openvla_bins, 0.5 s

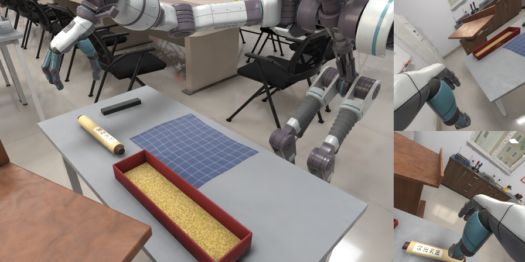R -349 -153 888, 1 84 55, -85 30 -44, 85, tips 22 5 153, 30 111 155, 6 110 154. L 493 7 611, 3 84 54, 75 -37 54, 85, tips 22 -5 153, 30 -111 155, 6 -110 154. Base. Camera 1363, -2 -84 -55

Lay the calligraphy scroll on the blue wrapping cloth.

132 152 153 128 119 121 146 128 132 128 128 124 128 128 126 128 70 127 172 128 128 128 103 128 115 128 128 139 128 128 139 128 128 128 128
